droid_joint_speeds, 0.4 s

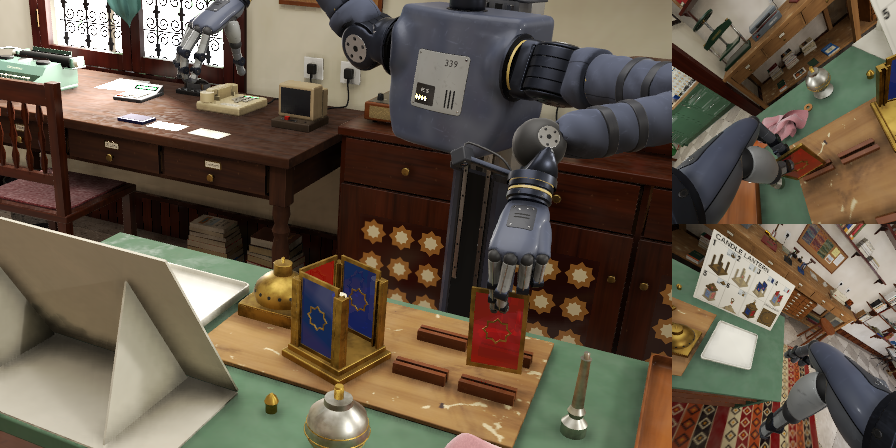R joints -13 136 28 121 102 -50 57, 473 -243 1155, 0 0 -100, 100 0 0, 96, tips 15 -12 123, 21 106 124, 4 106 125, -13 107 122, -28 104 102. L joints 111 77 -119 110 57 -62 67, 521 426 958, 0 1 -100, -92 -40 0, 0, tips 15 -40 125, 20 -53 126, 8 -53 125, -10 -40 61, -21 -40 54. Torso joints 680. Base. Camera 1367 899 1433, -68 -63 -37, -69 72 4

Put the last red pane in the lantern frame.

[0.00, 0.00, 0.00, 0.00, 0.00, 0.00, 0.00, 0.00, 0.000, 0.000, 0.000, 0.000, 0.000, 0.000, 0.000, 0.000, 0.000, 0.000, 0.000, 0.000, 0.000, 0.000, 0.000, 0.24, -0.17, 0.32, -0.01, 0.19, -0.83, 0.44, 1.00, 0.000, 0.000, 0.000, 0.000, 0.000, 0.000, 0.000, 0.000, 0.000, 0.000, -0.003, -0.007, -0.002, -0.002, -0.006, 0.000, 0.000, 0.000, 0.000]
